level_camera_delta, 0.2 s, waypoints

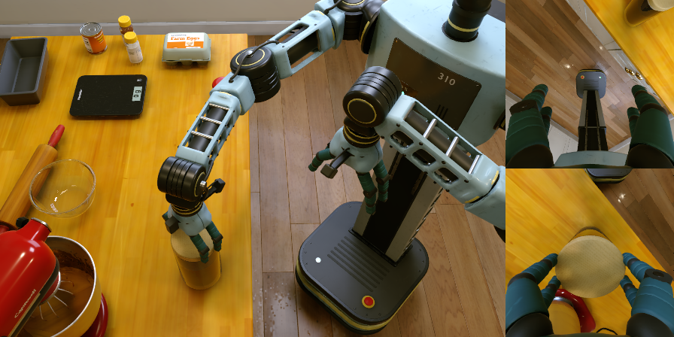R -125 913 457, -1 100 0, 72 0 -69, 85, tips 19 -50 131, 19 51 132, -19 52 131, -19 -50 132. L 174 730 480, 0 100 0, -72 0 69, 112, tips 19 66 131, 19 -66 131, -19 -66 131, -19 66 131. Camera 2003, 0 82 57, 100 0 0

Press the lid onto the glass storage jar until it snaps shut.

R499501500500500500486t499538495i503442486m503442486r503556486 L498501499
